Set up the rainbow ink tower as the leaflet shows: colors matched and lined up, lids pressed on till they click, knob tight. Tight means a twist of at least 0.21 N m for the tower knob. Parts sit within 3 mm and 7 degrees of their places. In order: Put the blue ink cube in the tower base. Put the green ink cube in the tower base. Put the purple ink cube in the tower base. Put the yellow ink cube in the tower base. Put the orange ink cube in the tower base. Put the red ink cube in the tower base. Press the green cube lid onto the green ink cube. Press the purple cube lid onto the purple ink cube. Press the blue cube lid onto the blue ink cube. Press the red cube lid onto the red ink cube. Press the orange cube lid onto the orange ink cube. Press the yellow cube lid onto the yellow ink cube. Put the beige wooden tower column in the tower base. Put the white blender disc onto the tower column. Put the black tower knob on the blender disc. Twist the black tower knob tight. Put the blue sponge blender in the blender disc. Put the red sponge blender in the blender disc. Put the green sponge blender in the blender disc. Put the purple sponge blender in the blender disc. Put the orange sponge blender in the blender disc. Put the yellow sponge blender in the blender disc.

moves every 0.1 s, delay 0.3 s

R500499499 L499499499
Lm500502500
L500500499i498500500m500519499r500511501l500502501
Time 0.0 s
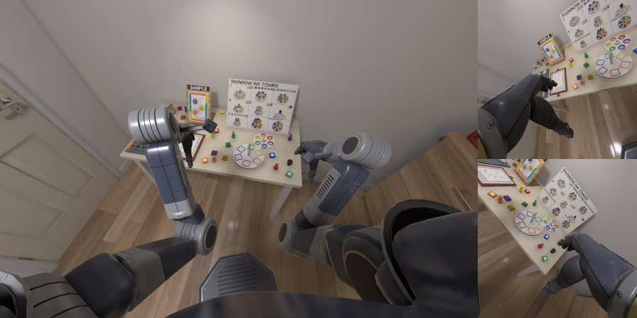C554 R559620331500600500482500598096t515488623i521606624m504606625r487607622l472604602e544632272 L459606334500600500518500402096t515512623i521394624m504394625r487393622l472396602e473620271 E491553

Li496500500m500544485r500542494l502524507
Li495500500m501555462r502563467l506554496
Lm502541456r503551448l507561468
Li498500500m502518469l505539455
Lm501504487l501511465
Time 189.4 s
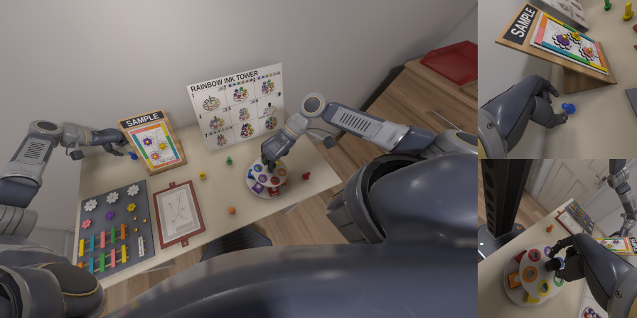C561 R531632316498600497418497442004t499532624i530558625m507545569r490542562l478541556e614575292 L377648340504600504430505429025t516481625i515426625m506457574r490460566l478461560e383585252 E485560

Rt513509498i494492496
Rt513510497i494492496
Rt513511497i494491496
Rt513512496i494490496
Rt512513496i495489496
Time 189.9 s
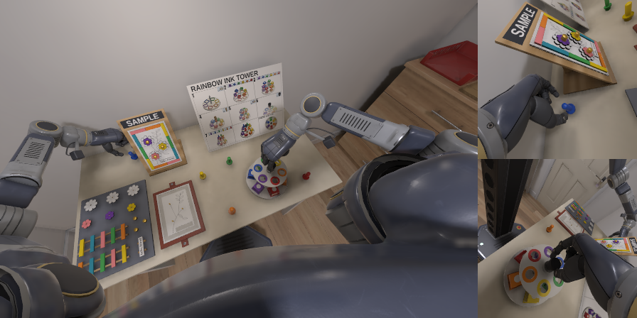C561 R531632316498600497418497442008t503530625i526561626m507545569r490542562l478541556e614575292 L377648340504600504430505429025t516481625i515426625m506457574r490460566l478461560e383585253 E485560

Ri496488496
Rt504500500i496501500
Rt502497500i498504500
Rt501496500i500504500
Rt497498500i504503500
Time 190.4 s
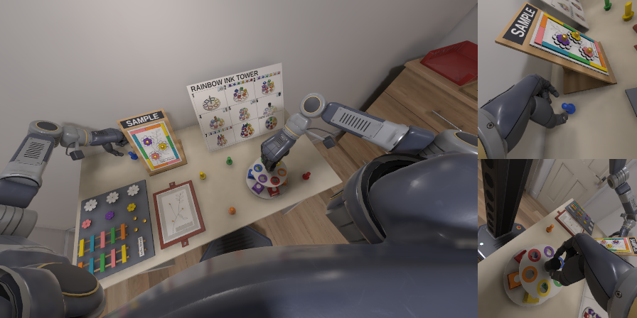C561 R531632316498600497418497442014t513526624i517565625m507545569r490542562l478541556e614575292 L377648340504600504430505429025t516481625i515426625m506457574r490460566l478461560e383585252 E485560

Rt490501500i510500500
Rt485506500i515495500
Rt486508499i514492499
Rt493509499i506492499
Rt503510499i498490498
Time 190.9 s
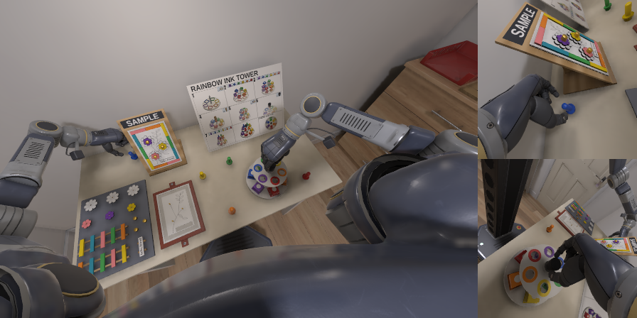C561 R531632316498600497418497442019t511523624i519569626m507545569r490542562l478541556e614575292 L377648340504600504430505429025t516481625i515426625m506457574r490460566l478461560e383585253 E485560

Rt509512499i493488497
Rt512509500i494490498
Ri494492498
Rt511508499i494492497
Rt512509498i494492496
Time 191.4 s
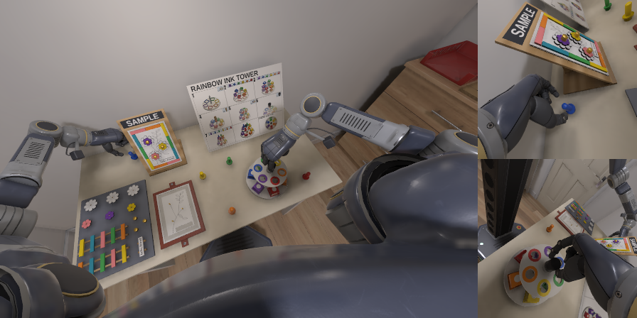C561 R531632316498600497418497442004t500532624i530558624m507545569r490542562l478541556e614575292 L377648340504600504430505429025t516481625i515426625m506457574r490460566l478461560e383585252 E485560

Rt512509497i493492496
Rt513510497i493491496
Rt513511497i493491496
Rt512513496i495489496
Rt510514496i496489496
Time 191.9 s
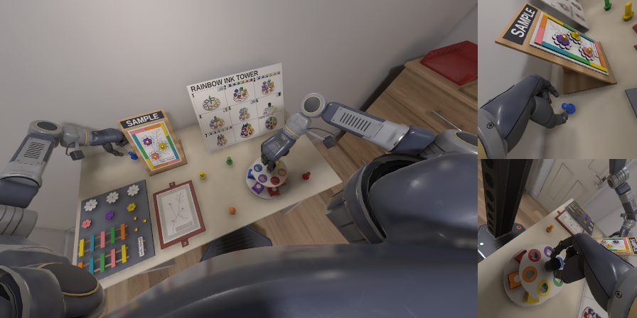C561 R531632316498600497418497442009t504529624i525561625m507545569r490542562l478541556e614575292 L377648340504600504430505429025t516481625i515426625m506457574r490460566l478461560e383585253 E485560

R501500499t504501499i497501500
Rt502498500i498503500
Rt501496500i500505500
Rt499497500i502503500
Rt493499500i508501500
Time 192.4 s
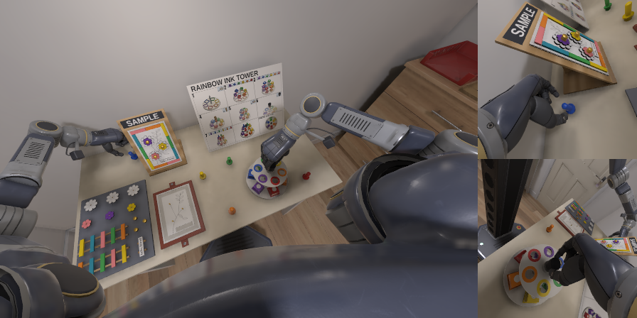C561 R531632316498600497418497442014t514526624i515565625m507545569r490542562l478541556e614575292 L377648340504600504430505429025t516481625i515426625m506457574r490460566l478461560e383585252 E485560

Rt487504500i513496500
Rt485508500i514493500
Rt490509500i509492500
Rt499510500i501491499
Rt507512499i495488497
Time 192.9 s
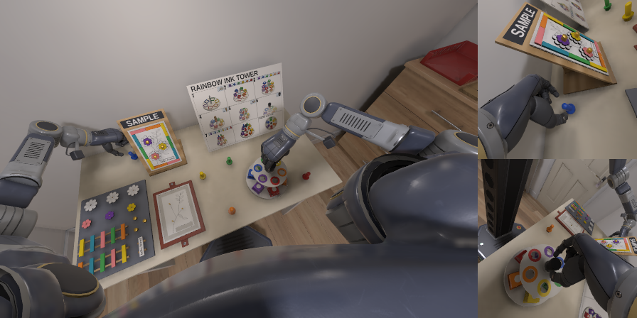C561 R531632316498600497418497442018t508523624i523568625m507545569r490542562l478541556e614575292 L377648340504600504430505429025t516481625i515426625m506457574r490460566l478461560e383585253 E485560

Rt510512498i493487496
Rt511508499i494491497
Rt511508499i494492497
Rt512508499i494492497
Rt513509498i494492496
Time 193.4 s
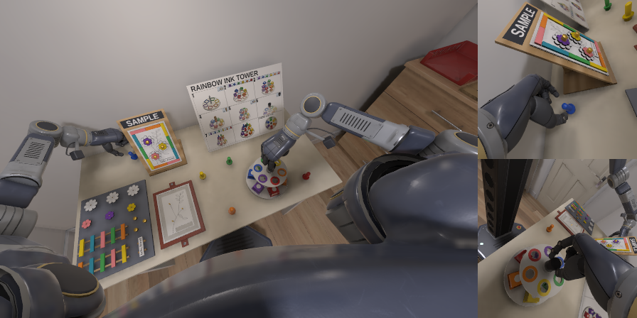C561 R531632316498600497418497442003t500533624i530558625m507545569r490542562l478541556e614575292 L377648340504600504430505429025t516481625i515426625m506457574r490460566l478461560e383585252 E485560

Rt513510497i493492496
Rt513511497i493491496
Rt513512496i494490496
Rt511513496i495489496
Rt509514496
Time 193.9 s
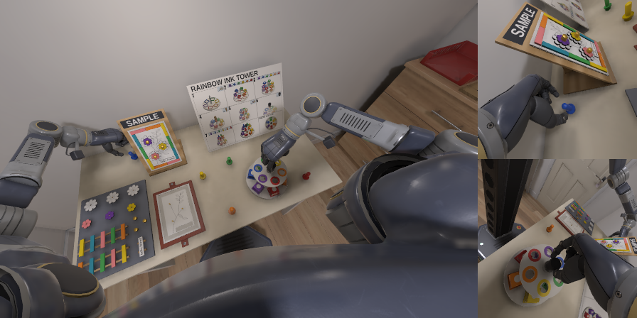C561 R531632316498600497418497442010t505529624i524562625m507545569r490542562l478541556e614575292 L377648340504600504430505429025t516481625i515426625m506457574r490460566l478461560e383585252 E485560

Rt503500500i497501500
Rt501497499i499504500
Rt500496499i501504500
Rt495498500i505502500
Rt489501500i512499500
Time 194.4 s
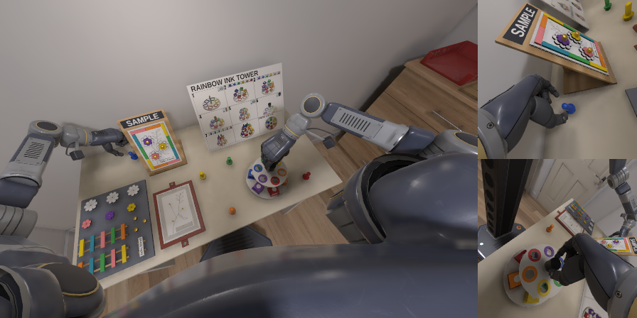C561 R531632316498600497418497442014t514526624i515565625m507545569r490542562l478541556e614575292 L377648340504600504430505429025t516481625i515426625m506457574r490460566l478461560e383585252 E485560

Rt485506500i515494500
Rt487508500i512493500
Rt495509500i504492499
Rt504511500i496489498
Rt510513499i493487497
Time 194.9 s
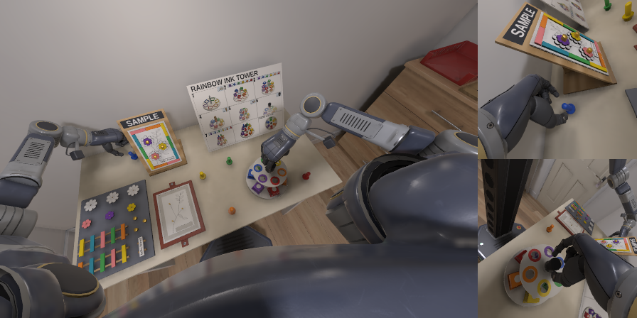C561 R531632316498600497418497442016t504524624i527567625m507545569r490542562l478541556e614575292 L377648340504600504430505429025t516481625i515426625m506457574r490460566l478461560e383585253 E485560

R500500499t512509500i494491498
Rt512508499
Ri494492497
Rt512509498i494492496
Rt512509497i493492495
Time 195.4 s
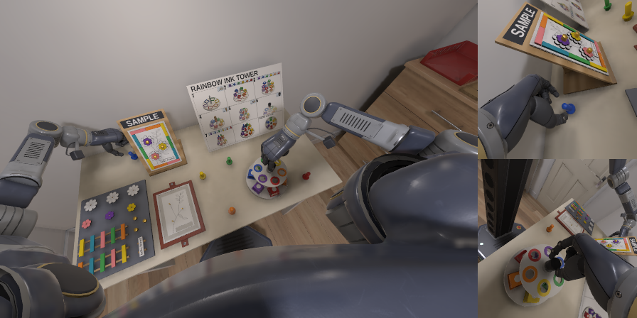C561 R531632316498600497418497442004t500533624i529558625m507545569r490542562l478541556e614575292 L377648340504600504430505429025t516481625i515426625m506457574r490460566l478461560e383585253 E485560

Rt513510497i493491496
Rt513511496i494490496
Rt512513496i495489496
Rt510514496
Rt504501500i497501500
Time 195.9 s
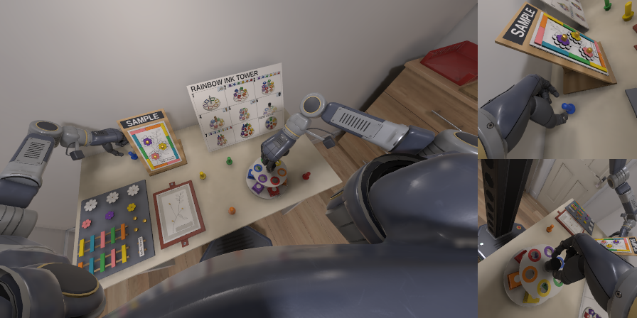C561 R531632316498600497418497442011t506528624i522563625m507545569r490542562l478541556e614575292 L377648340504600504430505429025t516481625i515426625m506457574r490460566l478461560e383585253 E485560

Rt502498500i499503500
Rt501496500i499505500
Rt498497500i503503500
Rt491500500i509500500
Rt486505500i514495500
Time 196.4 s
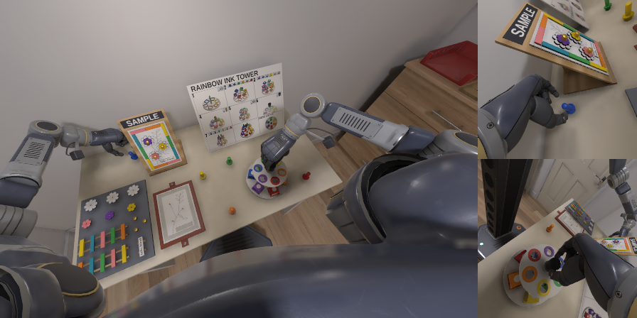C561 R531632316498600497418497442016t514525624i515566625m507545569r490542562l478541556e614575292 L377648340504600504430505429025t516481625i515426625m506457574r490460566l478461560e383585252 E485560

Rt486508500i514493500
Rt492509499i507492499
Rt501510499i500491498
Rt508512499i494488497
Rt510512499i493488497
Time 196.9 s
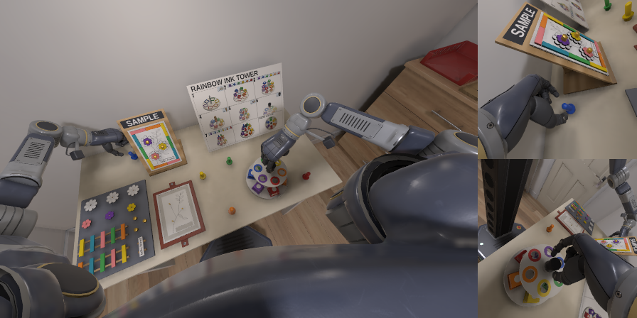C561 R531632316498600497418497442014t501526625i529565625m507545569r490542562l478541556e614575292 L377648340504600504430505429025t516481625i515426625m506457574r490460566l478461560e383585253 E485560

Rt511508500i494491498
Rt511508499i494492497
Rt512508498
Rt513509497i494492496
Rt513510497i493492496
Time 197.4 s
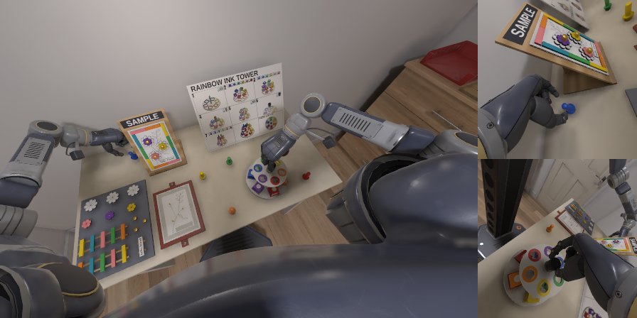C561 R531632316498600497418497442004t500532624i529558625m507545569r490542562l478541556e614575292 L377648340504600504430505429025t516481625i515426625m506457574r490460566l478461560e383585253 E485560

Rt513511497i492491496
Rt512512496
Rt511513496i496489496
hold
Rt503499500i497502500
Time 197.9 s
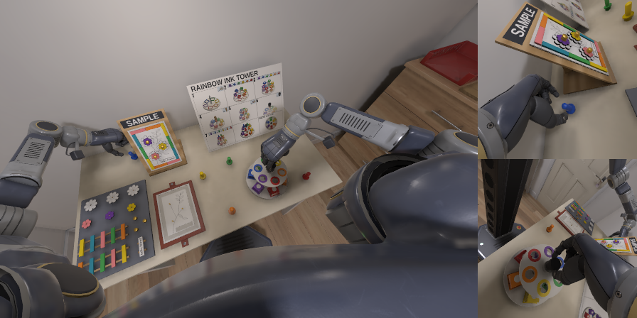C561 R531632316498600497418497442012t508527624i521563625m507545569r490542562l478541556e614575292 L377648340504600504430505429025t516481625i515426625m506457574r490460566l478461560e383585253 E485560

Rt502496500i499505500
Rt500497500i501504500
Rt494499500i506502500
Rt487503500i512498500
Rt484507500i514494500
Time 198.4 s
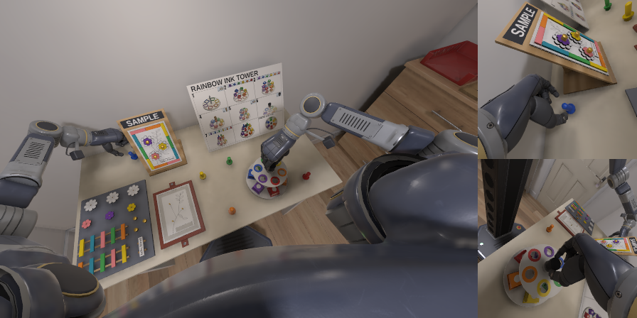C561 R531632316498600497418497442017t514524624i515567625m507545569r490542562l478541556e614575292 L377648340504600504430505429025t516481625i515426625m506457574r490460566l478461560e383585252 E485560

Rt489508500i511492500
Rt498509499i503491499
Rt506511499i496489498
Rt510513499i493487497
Rt511508500i494491498
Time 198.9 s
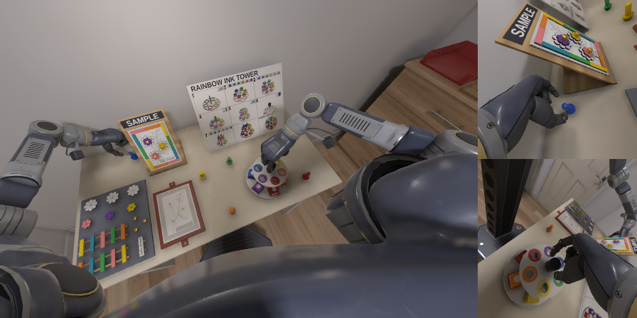C561 R531632316498600497418497442011t499528624i531564625m507545569r490542562l478541556e614575292 L377648340504600504430505429025t516481625i515426625m506457574r490460566l478461560e383585253 E485560

Rt511508499i494492497
Rt512508498i494492496
Rt512509498i494492496
Rt512510497i493492496
Rt513510497i493491496
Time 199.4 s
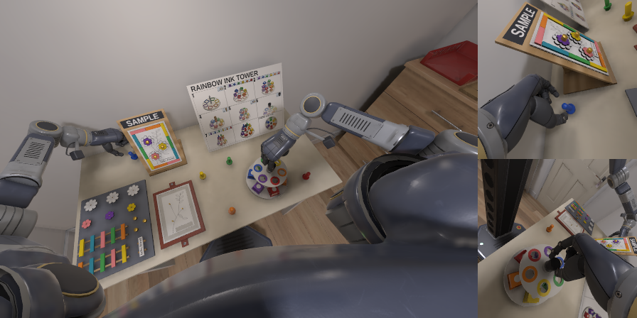C561 R531632316498600497418497442005t501532624i528559626m507545569r490542562l478541556e614575292 L377648340504600504430505429025t516481625i515426625m506457574r490460566l478461560e383585253 E485560

Rt513511497i494490496
Rt512513496i495489496
hold
Rt504500500i497501500
Rt502497500i499504500
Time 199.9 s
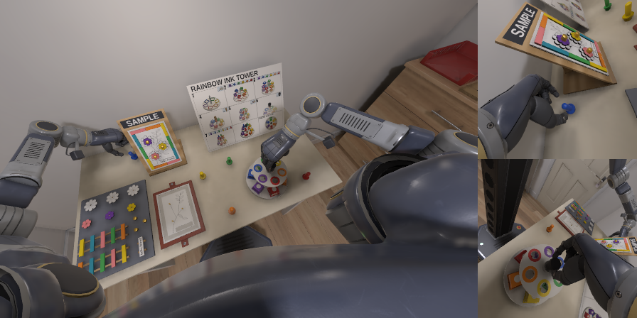C561 R531632316498600497418497442012t509527624i520564625m507545569r490542562l478541556e614575292 L377648340504600504430505429025t516481625i515426625m506457574r490460566l478461560e383585253 E485560

Rt501496500i500504500
Rt497498500i504503500
Rt490501500i510499500
Rt485506500i514495500
Rt486508500i513492500
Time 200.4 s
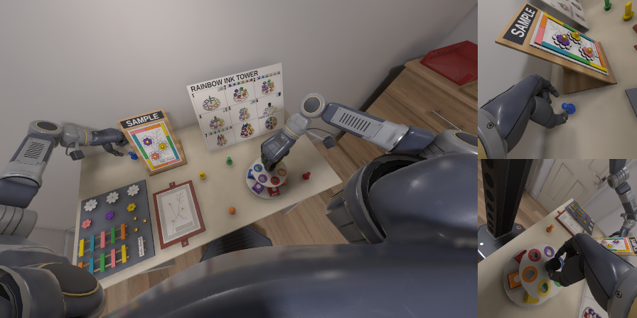C561 R531632316498600497418497442018t515523624i515568625m507545569r490542562l478541556e614575292 L377648340504600504430505429025t516481625i515426625m506457574r490460566l478461560e383585252 E485560

Rt494509499i506492499
Rt503511499i498490498
Rt509512499i493488497
Rt512509500
Ri494491497
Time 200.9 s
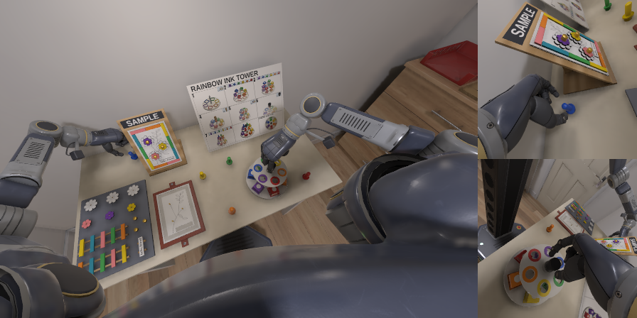C561 R531632316498600497418497442008t498530624i532562625m507545569r490542562l478541556e614575292 L377648340504600504430505429025t516481625i515426625m506457574r490460566l478461560e383585253 E485560

Rt511508499i494492497
Rt512508498i494492496
Rt513509497i494492496
Rt513510497i494491496
Rt513511496i494490496
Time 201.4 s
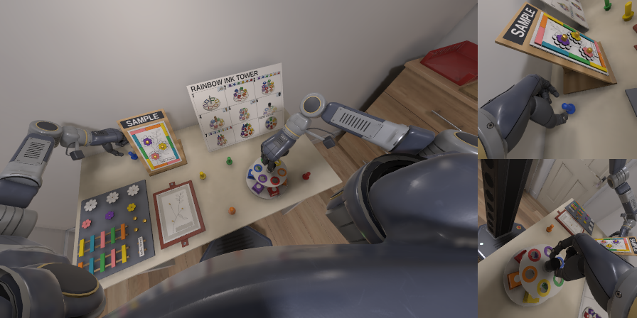C561 R531632316498600497418497442006t502531625i528559625m507545569r490542562l478541556e614575292 L377648340504600504430505429025t516481625i515426625m506457574r490460566l478461560e383585253 E485560

R501500499t512512496i494489496
Rt511513496
Rt505501500i496501500
Rt503499500i498503500
Rt502497500i499505500
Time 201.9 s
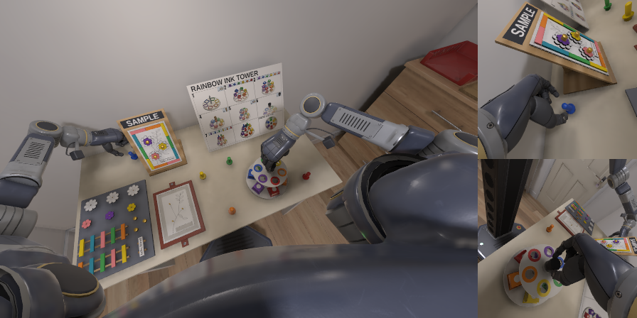C561 R531632316498600497418497442013t510526624i519564625m507545569r490542562l478541556e614575292 L377648340504600504430505429025t516481625i515426625m506457574r490460566l478461560e384585252 E485560

Rt499497500i501503500
Rt492499500i507501500
Rt486503500i513496500
Rt485507500i515493500
Rt491509500i510492500
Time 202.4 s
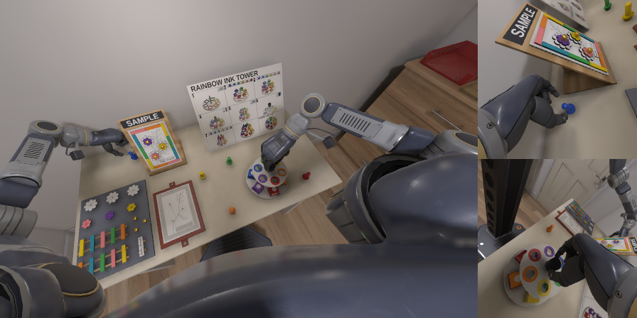C561 R531632316498600497418497442019t515523624i516569625m507545569r490542562l478541556e614575292 L377648340504600504430505429025t516481625i515426625m506457574r490460566l478461560e383585253 E485560

Rt499510500i501491499
Rt507512499i494488497
Rt510513498i492487496
Rt511508499i494491497
Rt512507499
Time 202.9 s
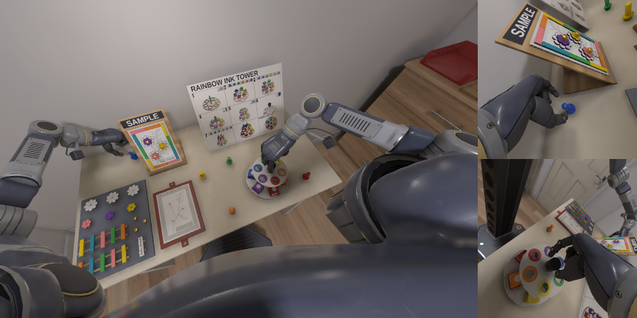C561 R531632316498600497418497442006t498531624i532560625m507545569r490542562l478541556e614575292 L377648340504600504430505429025t516481625i515426625m506457574r490460566l478461560e383585253 E485560

Ri494492497
Rt513509498i494492496
Rt513510497i493492496
Rt513511497i493491496
Rt512512496i494489496
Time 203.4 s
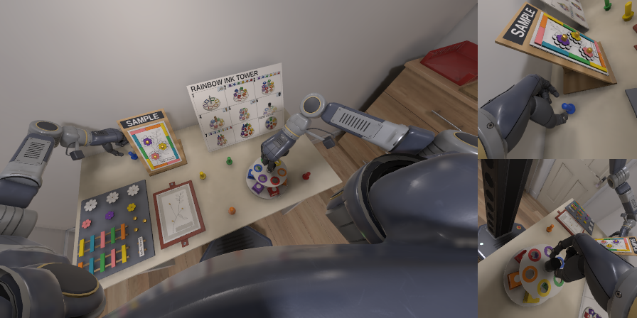C561 R531632316498600497418497442007t502530624i527560626m507545569r490542562l478541556e614575292 L377648340504600504430505429025t516481625i515426625m506457574r490460566l478461560e383585253 E485560

Rt511513496i496488496
Ri498488496
Rt503500500i497501500
Rt502497500i498504500
Rt501496500i500504500
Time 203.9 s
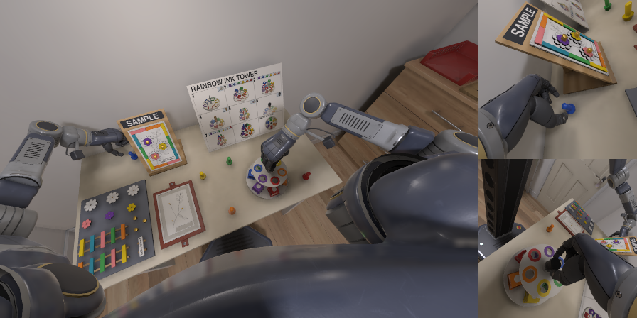C561 R531632316498600497418497442013t512526624i518564626m507545569r490542562l478541556e614575292 L377648340504600504430505429025t516481625i515426625m506457574r490460566l478461560e383585252 E485560

Rt496498499i505502499
R500500499t488502500i511499500
Rt485506500i515494500
Rt487508500i513493500
Rt496509499i505491499
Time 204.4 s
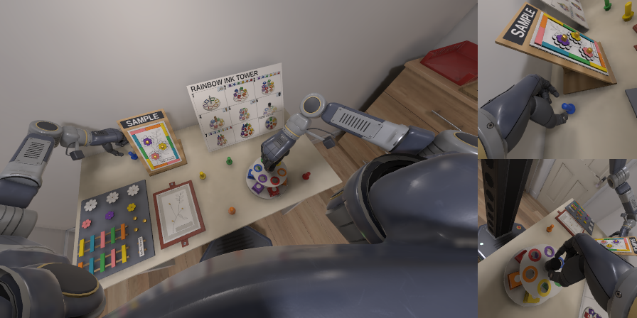C561 R531632316498600497418497442019t514523624i516569625m507545569r490542562l478541556e614575292 L377648340504600504430505429025t516481625i515426625m506457574r490460566l478461560e383585253 E485560

Rt504511499i496489498
Rt509513499i492487497
Rt512509500i494491498
Ri495492497
Rt512508499i494492497
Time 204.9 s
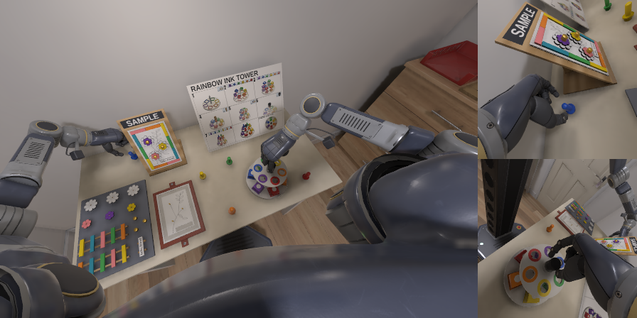C561 R531632316498600497418497442004t499532624i531558625m507545569r490542562l478541556e614575292 L377648340504600504430505429025t516481625i515426625m506457574r490460566l478461560e383585253 E485560

Rt512508498
Rt513509497i493492496
Rt513510497i493491496
Rt513511497i493490496
Rt512513496i495489496
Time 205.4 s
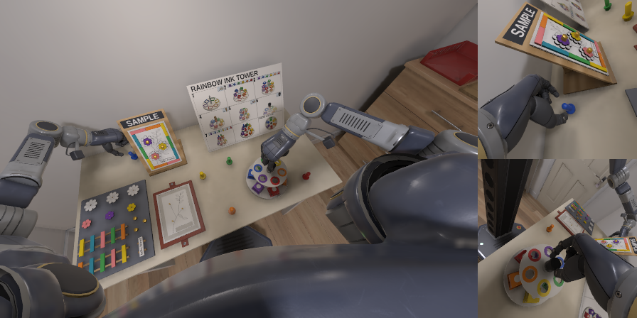C561 R531632316498600497418497442007t503530624i527560626m507545569r490542562l478541556e614575292 L377648340504600504430505429025t516481625i515426625m506457574r490460566l478461560e383585253 E485560

Rt510514496i497488496
Rt504501499i497501499
Rt502498500i498503500
Rt501497500i499504500
Rt498498500i503503500
